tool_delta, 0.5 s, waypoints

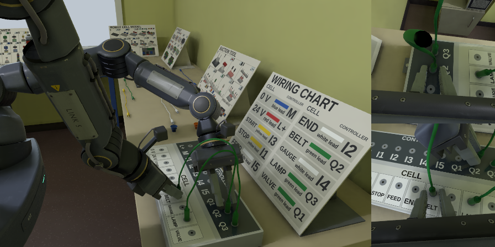R -30 416 517, 56 75 35, 53 0 -85, 22. L 90 418 486, 19 76 -62, -96 0 -29, 22. Base. Camera 1267, 0 42 91, 100 0 0

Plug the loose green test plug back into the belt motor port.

R488499469500500500504 L485499461500500499504 B500500500
